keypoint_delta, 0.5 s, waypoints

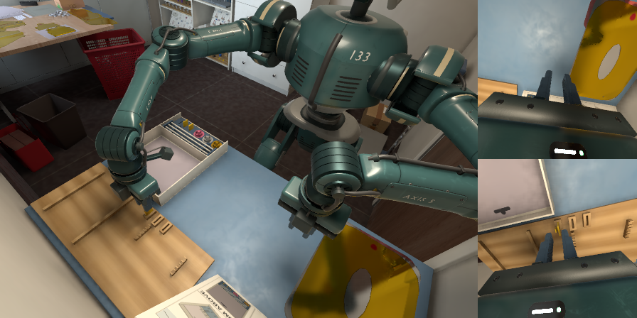R -196 525 309, 0 100 0, 80 0 -60, 18. L 166 442 218, 6 100 7, 80 -1 -60, 22. Base. Camera 1371, 6 74 67, 100 -8 0

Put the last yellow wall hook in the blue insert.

R500531501 L500500500 B500500500
